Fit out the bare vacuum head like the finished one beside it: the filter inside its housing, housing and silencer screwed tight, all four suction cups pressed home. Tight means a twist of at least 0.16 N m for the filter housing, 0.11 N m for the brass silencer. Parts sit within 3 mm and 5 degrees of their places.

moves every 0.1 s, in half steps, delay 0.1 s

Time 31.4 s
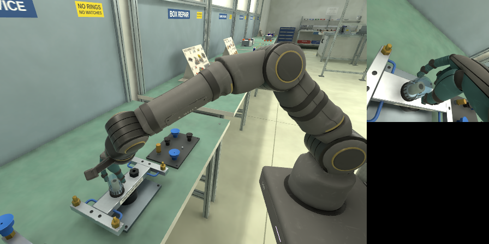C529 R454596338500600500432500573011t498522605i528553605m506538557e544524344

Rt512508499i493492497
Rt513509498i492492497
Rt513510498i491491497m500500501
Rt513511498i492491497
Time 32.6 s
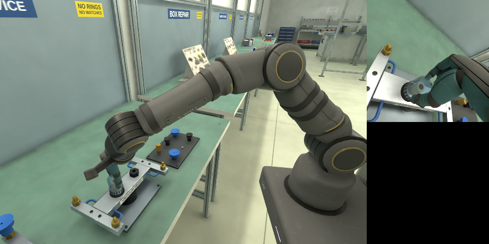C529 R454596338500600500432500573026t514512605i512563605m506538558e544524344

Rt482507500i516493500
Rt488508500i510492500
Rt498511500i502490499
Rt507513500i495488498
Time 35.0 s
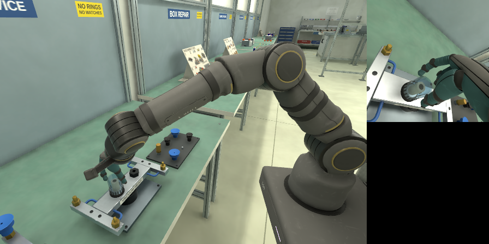C529 R454596338500600500432500573016t496519605i530557605m506538558e544524344

Rt511509500
Rt511508500
Rt511508499i493491497
Rt512508499i492491497
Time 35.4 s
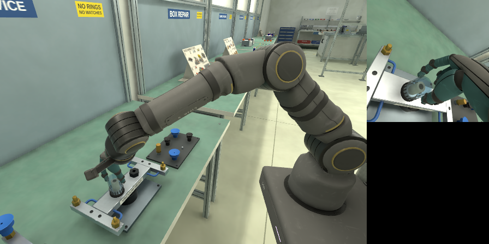C529 R454596338500600500432500573012t499522605i528554605m506538558e545524344

Rt512509498i491491497
Rt513510498i492491497
Rt513511497i492490496
Rt512513497i493489497
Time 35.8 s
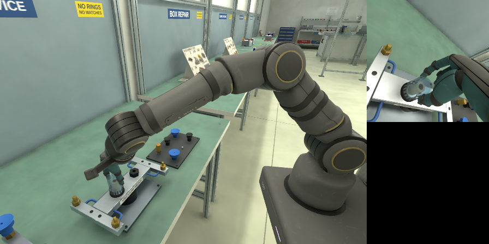C529 R454596338500600500432500573018t505517605i521557606m506538558e545524344

Rt510513497
Rt505500500i497501500
Rt503497500i499504500
Rt502496500i499505500
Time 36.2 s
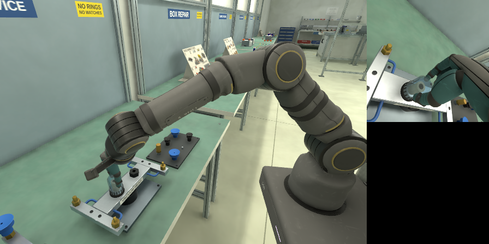C529 R454596338500600500432500573021t513516605i512559605m506538558e545524344

Rt498497500i503504500
Rt490500500i510501500
Rt483504500i516496500
Rt483508500i516493500
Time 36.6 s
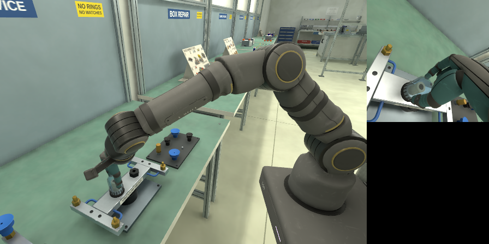C529 R454596338500600500432500573027t512512605i515564606m506538558e544524344

Rt490509499i509492499
Rt500511500i500490499
Rt508513499i494487497
Rt509513499i493488497
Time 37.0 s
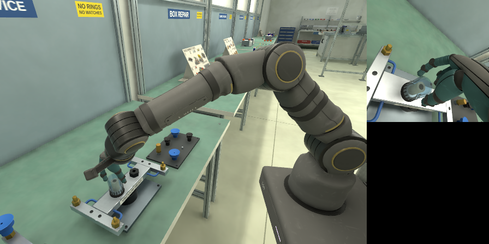C529 R454596338500600500432500573014t496521605i530555605m506538558e544524344

Rt511509500i494491498
Ri493491497
Rt511508499i492492497
Rt513508498i492492496
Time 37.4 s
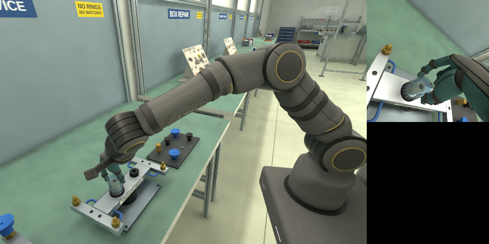C529 R454596338500600500432500573012t499521605i527554605m506538558e544524344

Rt514509498i492491497
Rt513511497i492491497
Rt513512497i493490497
Ri494489497
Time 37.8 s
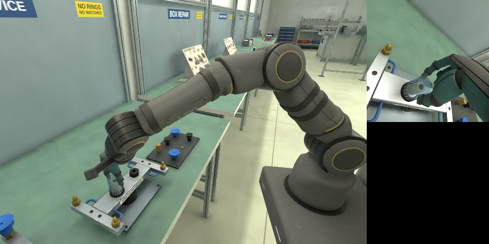C529 R454596338500600500432500573019t506517605i519558605m506538558e544524344

Rt509514497
Rt504499500i497503500
Rt503496500i499505500
Rt500497500i501505500
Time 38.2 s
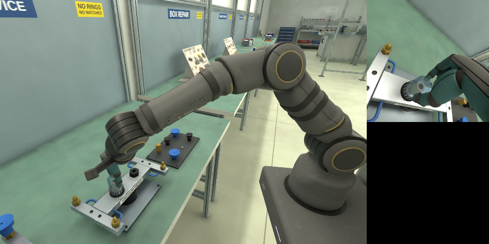C529 R454596338500600500432500573021t514515605i512559605m506538558e545524344

Rt493499500i507503500
Rt485503500i514498500
Rt482506500i517494500
Rt487508500i512492500
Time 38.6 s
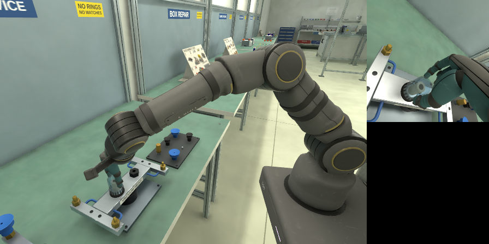C529 R454596338500600500432500573026t508513605i518564605m506538558e544524344

Rt497510499i504491499
Rt506513499i496488498
Rt509514499i492487497
Rt511509500i494490498
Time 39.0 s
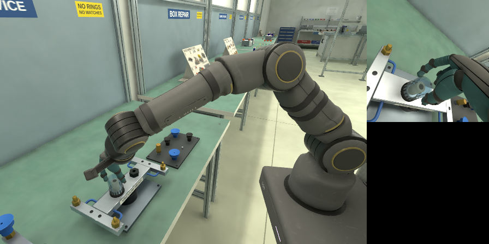C529 R454596338500600500432500573011t497522605i529554605m506538558e544524344

Rt511508500i494491498
Ri493492497
Rt512508499i492492497
Rt513509498i492492496
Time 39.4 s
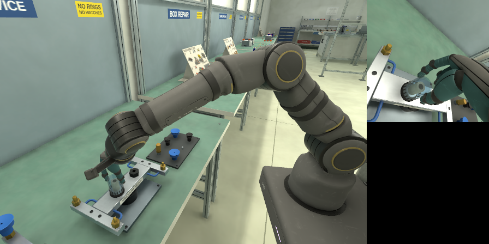C529 R454596338500600500432500573013t500521605i527554605m506538558e545524344

Rt514510497i492491496
Rt513511497i492490497
R500500500t512513497i493489497
Rt510514497i496489497
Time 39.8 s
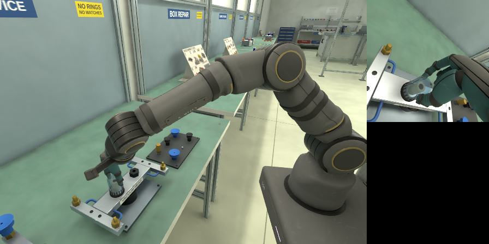C529 R454596338500600500432500573019t508516605i518558605m506538558e544524344

Rt505500500i497502500
Rt503497499i499505500
Rt501496499i499505500
Rt495497500i504503500
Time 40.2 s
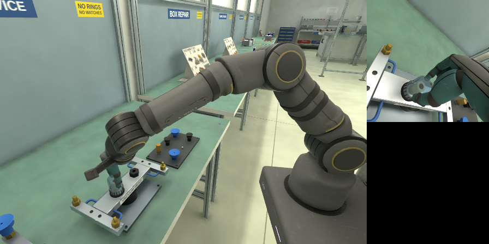C529 R454596338500600500432500573022t514514605i512561605m506538558e544524344

Rt488500500i512500500
Rt483505500i517495500
Rt484508500i515493500
Rt492509500i507492500
